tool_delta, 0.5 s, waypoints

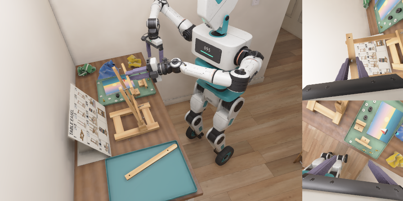R -40 812 1267, 0 100 0, -59 0 81, 128. L -176 673 908, -98 21 6, 22 97 6, 27. Base. Camera 1042, -6 69 72, 100 9 0

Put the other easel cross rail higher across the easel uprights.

R500500500 L497497506500500500490 B500500500
